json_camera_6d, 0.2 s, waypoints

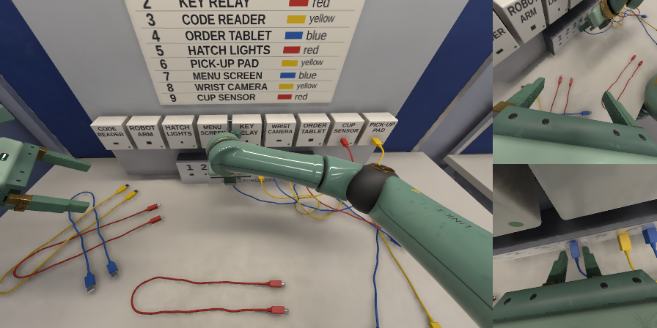R -45 37 589, -1 27 96, 100 -3 2, 29. L -334 41 370, 55 33 77, 50 60 -62, 110. Base. Head -3 44. Camera 503, 0 -72 -70
{"right": {"position": [-0.045, 0.037, 0.589], "rotation": [-0.036, -0.961, 0.274, 0.999, -0.032, 0.019], "gripper": 0.029}, "left": {"position": [-0.334, 0.041, 0.370], "rotation": [0.665, -0.727, -0.170, 0.501, 0.603, -0.621], "gripper": 0.110}, "base": [0.000, 0.000, 0.000], "head": [-0.053, 0.769]}

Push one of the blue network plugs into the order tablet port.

{"right": {"position": [-0.045, 0.032, 0.568], "rotation": [-0.074, -0.959, 0.273, 0.997, -0.062, 0.050], "gripper": 0.029}, "left": {"position": [-0.333, 0.041, 0.370], "rotation": [0.666, -0.727, -0.170, 0.501, 0.604, -0.620], "gripper": 0.110}, "base": [0.000, 0.000, 0.000], "head": [-0.053, 0.769]}
